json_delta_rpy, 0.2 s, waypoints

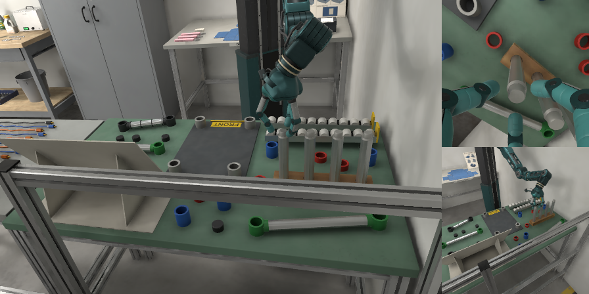R 521 -306 206, 0 -1 -100, 46 89 -1, 42, tips 0 -29 153, 25 15 153, -25 15 153. Base. Camera 1191 -718 664, -79 28 -54, 39 91 -11

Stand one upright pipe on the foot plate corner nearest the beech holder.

{"arm": {"position": {"x": 0.6, "y": 2.1, "z": -32.1}, "rotation": {"roll": 0.0, "pitch": -0.1, "yaw": 0.0}, "grip": 0.29, "index": {"index_x": 0.5, "index_y": 0.4, "index_z": 0.4}, "middle": {"middle_x": -0.5, "middle_y": 0.4, "middle_z": 0.4}}, "base": {"forward": 0.1, "left": 0.0, "turn_left": 0.0}}
